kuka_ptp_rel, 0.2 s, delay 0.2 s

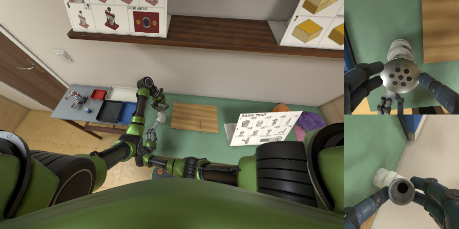R joints -74 13 54 -44 -81 74, 406 142 887, 98 -5 -20, 20 46 87, 24, tips 0 -21 145, 12 20 147, -12 19 146. L joints -9 19 87 43 -108 94, 544 75 1006, -2 -1 -100, -32 -95 2, 48, tips 0 32 145, 12 -33 146, -12 -34 146. Torso joints 778. Base. Camera 97 1 1764, 46 -1 -89, -2 -100 0

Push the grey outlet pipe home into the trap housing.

R: PTP_REL {A1 0.12, A2 0.27, A3 -0.31, A4 0.13, A5 -0.25, A6 0.26}
R: GRIP(9.0)
L: GRIP(33.5)
